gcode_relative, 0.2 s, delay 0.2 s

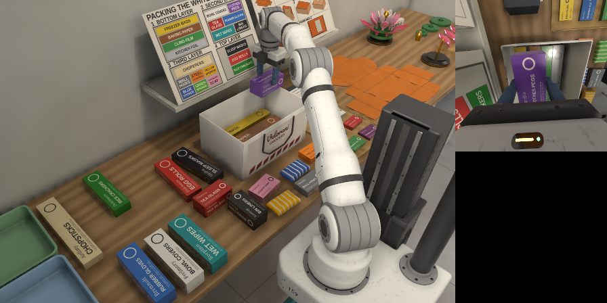R -334 -591 240, 1 0 -100, -1 100 0, 58. Base. Camera 657 221 986, -53 -54 -65, -72 70 0

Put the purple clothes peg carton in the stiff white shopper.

G91 G1 X-1.0 Y-0.6 Z0.6 A0.0 B0.0 C0.0 S51.7
